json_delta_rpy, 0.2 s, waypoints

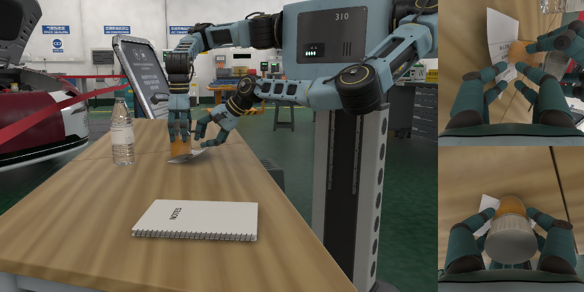R 316 -389 70, 0 0 -100, -84 -54 0, 48, tips 19 -32 130, 19 32 131, -19 31 131, -19 -32 131. L 283 -323 61, 18 -69 -70, 17 -68 71, 12, tips 18 14 131, 19 -14 131, -19 -14 131, -19 14 131. Camera 1150 407 276, -77 -60 -20, -61 79 -1

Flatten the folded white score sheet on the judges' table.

{"right": {"position": {"x": 0.1, "y": 0.2, "z": 0.1}, "rotation": {"roll": -0.2, "pitch": 0.0, "yaw": 0.0}, "grip": 0.29, "thumb": {"thumb_x": -0.2, "thumb_y": 20.5, "thumb_z": -5.3}, "index": {"index_x": 2.0, "index_y": -33.0, "index_z": -12.0}, "middle": {"middle_x": 2.0, "middle_y": -32.0, "middle_z": -11.0}, "ring": {"ring_x": 2.0, "ring_y": 31.0, "ring_z": -10.0}}, "left": {"position": {"x": -2.4, "y": 11.9, "z": -26.4}, "thumb": {"thumb_x": 0.0, "thumb_y": 0.5, "thumb_z": -0.2}, "index": {"index_x": 0.0, "index_y": -0.5, "index_z": -0.1}, "middle": {"middle_x": 0.0, "middle_y": -0.2, "middle_z": 0.2}, "ring": {"ring_x": 0.0, "ring_y": -0.3, "ring_z": 0.1}}}
